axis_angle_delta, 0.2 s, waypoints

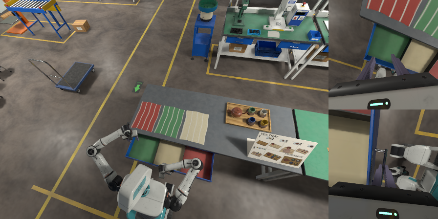R 256 -75 711, 1 0 -100, -100 1 -1, 10. L 429 252 966, 0 -1 -100, 48 -88 0, 60. Base. Camera 85 -253 2284, 48 21 -85, 27 -96 -8

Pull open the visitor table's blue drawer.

right position: 0.0 0.0 0.0; rotation: 0.17 -0.98 0.07 0.6; gripper: 3.0
left position: 0.0 0.1 0.0
base: 0.0 0.0 0.1
